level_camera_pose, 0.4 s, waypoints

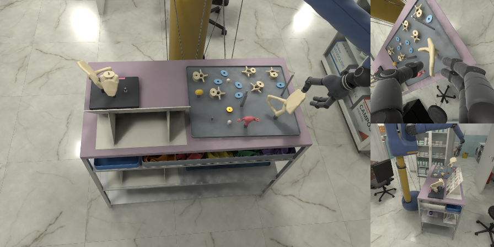R 604 1034 768, -30 90 32, 74 43 -52, 42, tips 0 -33 176, 15 31 178, -15 31 178. Base. Camera 2159, 5 86 51, 100 -6 0
R651758442470590532574543448042t500500500i500500500m500500500 B500500500

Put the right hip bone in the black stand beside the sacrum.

R646774447470590531575542449042i500499500m500499500
